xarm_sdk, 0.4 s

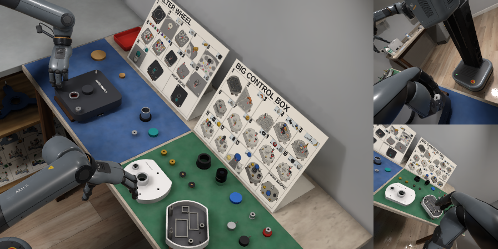R 465 -317 1096, 0 0 -100, 100 0 0, 96, tips 17 -13 122, 29 106 123, 6 107 125, -18 107 121. L 442 331 929, 1 0 -100, 36 93 1, 11, tips 17 -34 123, 25 -63 124, 6 -60 124, -14 -43 56. Base. Camera 291 -1117 2180, 30 64 -71, 93 -35 8
right.set_servo_cartesian([464.6, -316.6, 1095.6, 180.0, 0.1, 90.0])
right.set_gripper_position(850)
right.move_thumb(16.8, -12.6, 122.0)
right.move_index(29.1, 106.0, 123.5)
right.move_middle(5.6, 106.9, 124.6)
right.move_ring(-18.0, 106.8, 121.1)
left.set_servo_cartesian([442.0, 331.3, 928.8, 179.6, 0.4, 158.7])
left.set_gripper_position(100)
left.move_thumb(17.2, -33.6, 122.7)
left.move_index(24.9, -62.6, 124.2)
left.move_middle(5.6, -60.2, 123.8)
left.move_ring(-13.6, -43.1, 56.2)
base.move(0.0, 0.0, 0.0)

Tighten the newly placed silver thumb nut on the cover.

right.set_servo_cartesian([464.5, -317.1, 1095.3, 180.0, 0.0, 90.0])
left.set_servo_cartesian([442.5, 330.9, 927.5, 179.7, 0.1, 118.2])
left.set_gripper_position(0)
left.move_thumb(17.0, -42.0, 120.4)
left.move_index(24.1, -55.4, 121.8)
left.move_middle(5.6, -55.5, 122.0)
left.move_ring(-13.4, -43.2, 56.3)
